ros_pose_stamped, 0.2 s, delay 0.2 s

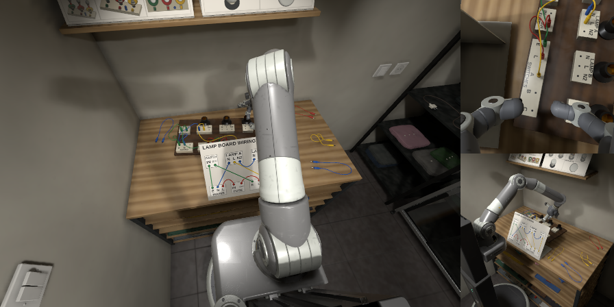R 662 -60 194, -7 44 -90, 100 3 -7, 35, tips 0 -30 158, 30 121 160, 0 28 160, -30 120 161. Base. Head -9 55. Camera 11 145 877, 56 -9 -82, -16 -99 0
pose: {position: {x: 0.6616, y: -0.0601, z: 0.1938}, orientation: {x: -0.685, y: -0.692, z: -0.133, w: 0.186}}
gripper: {position: 0.0345}
thumb: {thumb_x: 0.0000, thumb_y: -0.0298, thumb_z: 0.1579}
index: {index_x: 0.0303, index_y: 0.1213, index_z: 0.1601}
middle: {middle_x: 0.0000, middle_y: 0.0280, middle_z: 0.1598}
ring: {ring_x: -0.0303, ring_y: 0.1203, ring_z: 0.1608}
base: {forward: 0.0000, left: 0.0000, turn_left: 0.000}
head: {pan: -0.163, tilt: 0.961}

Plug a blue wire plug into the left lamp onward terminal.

pose: {position: {x: 0.6857, y: 0.0285, z: 0.2259}, orientation: {x: -0.627, y: -0.768, z: -0.051, w: 0.117}}
gripper: {position: 0.0350}
thumb: {thumb_x: 0.0000, thumb_y: -0.0297, thumb_z: 0.1580}
index: {index_x: 0.0303, index_y: 0.1261, index_z: 0.1553}
middle: {middle_x: 0.0000, middle_y: 0.0281, middle_z: 0.1597}
ring: {ring_x: -0.0303, ring_y: 0.1261, ring_z: 0.1562}
